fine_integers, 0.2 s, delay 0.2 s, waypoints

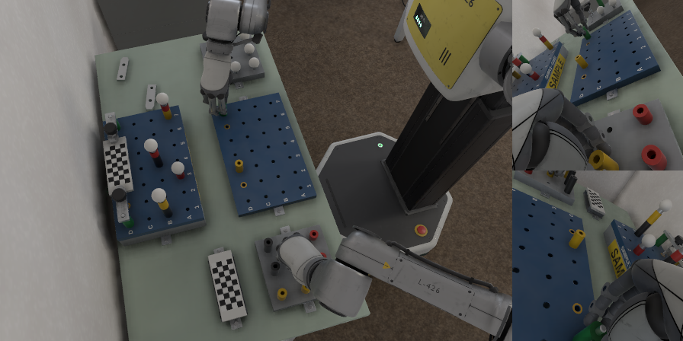R 571 -133 53, 1 0 -100, 50 86 0, 15, tips 16 34 134, 26 65 136, 6 65 135, -11 45 64. L 505 322 48, 0 0 -100, -34 94 0, 12, tips 16 -35 134, 26 -65 136, 6 -63 135, -11 -43 68. Base. Camera 656 526 946, -12 -44 -89, -96 26 0
57057,-13328,5345,8165,30261,34,1476,1579,3391,13433,2620,6489,13555,640,6484,13542,-1069,4531,6379,50532,32215,4828,5470,-30914,17,1249,1597,-3496,13432,2579,-6452,13585,642,-6279,13542,-1072,-4346,6814,0,0,0

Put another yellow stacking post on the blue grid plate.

57050,-13328,5351,7689,30395,18,1650,1579,3286,13433,2607,6598,13549,639,6578,13535,-1068,4435,6461,50578,31989,6766,5338,-30951,14,0,1671,-4029,13321,2539,-6076,13466,642,-6113,13451,-1073,-4396,6627,-62,47,10
